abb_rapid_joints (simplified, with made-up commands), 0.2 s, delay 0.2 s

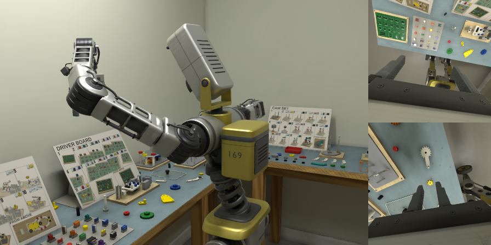R joints 91 86 -102 86 -89 79 99, 371 -537 114, 0 1 -100, -99 17 0, 29. L joints 134 44 -97 86 -58 115 -133, 403 236 463, 0 0 -100, 0 -100 0, 110. Torso joints 447. Base. Camera -470 1035 629, 52 -83 -19, -85 -52 -2
T_ROB_R: MoveAbsJ [91.1,86.4,-102.2,86.1,-88.5,78.8,99.2], v10, fine, tool0;
T_ROB_R: g_MoveTo 28.7;
T_ROB_L: MoveAbsJ [134.1,43.5,-96.9,85.6,-58.5,115.2,-132.6], v10, fine, tool0;
T_ROB_L: g_MoveTo 110.0;
Set_torso [447.2];
Set_base [0.0,0.0,0.0];

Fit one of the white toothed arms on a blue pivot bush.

T_ROB_R: MoveAbsJ [84.3,84.8,-105.4,78.7,-86.4,69.6,94.0], v150, fine, tool0;
